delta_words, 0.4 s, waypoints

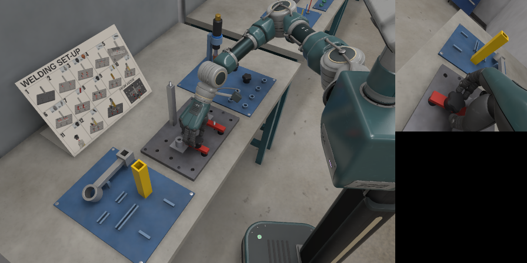R 2 789 654, 0 100 -1, -58 -1 -82, 37, tips 15 21 125, 23 75 126, 5 70 124, -10 40 66, -21 39 60. Base. Camera 860, 0 76 65, 100 -1 0

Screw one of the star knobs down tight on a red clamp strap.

R right 4 near 6 ccw 39 close 3t500500500i499491499m501504501r500500500l500500500
